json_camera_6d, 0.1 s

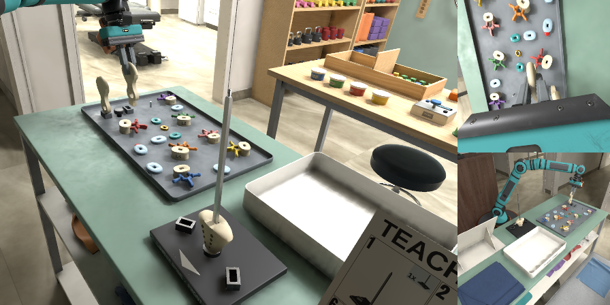R -288 -240 984, 15 95 29, -70 30 -64, 11. Camera 1268, 10 -85 -52
{"arm": {"position": [-0.288, -0.240, 0.984], "rotation": [0.697, 0.110, -0.709, -0.702, 0.305, -0.643], "gripper": 0.011}}

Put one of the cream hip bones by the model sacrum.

{"arm": {"position": [-0.256, -0.202, 0.923], "rotation": [0.747, 0.085, -0.659, -0.644, 0.337, -0.687], "gripper": 0.000}}
